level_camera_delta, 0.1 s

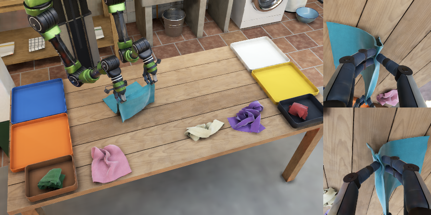R -232 1232 1163, -1 100 1, -58 -1 81, 5, tips 0 -2 145, 12 17 147, -12 23 146. L -68 1216 1298, 0 100 0, 69 0 -72, 1, tips 0 6 146, 12 -11 147, -12 -13 147. Base. Camera 1393, 0 74 67, 100 0 0

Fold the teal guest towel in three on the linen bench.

R494494507499500499495t500506498i500491497m500497499 L494495507499500499499t500491496i500507497m500508497 B498500500
